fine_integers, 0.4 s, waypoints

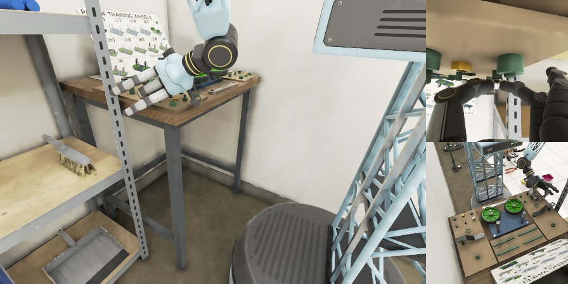R 617 131 830, 84 8 -53, -8 100 1, 9, tips 0 -18 157, 30 106 170, 0 15 161, -30 106 170. Base. Camera 146 586 1012, 40 -78 -49, -88 -48 3
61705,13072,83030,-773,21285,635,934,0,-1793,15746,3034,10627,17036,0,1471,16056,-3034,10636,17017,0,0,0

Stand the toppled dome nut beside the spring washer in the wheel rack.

61701,13071,82713,-771,21294,624,0,0,-1576,15639,3034,10973,16781,0,1162,15940,-3034,10970,16768,1,-2,0
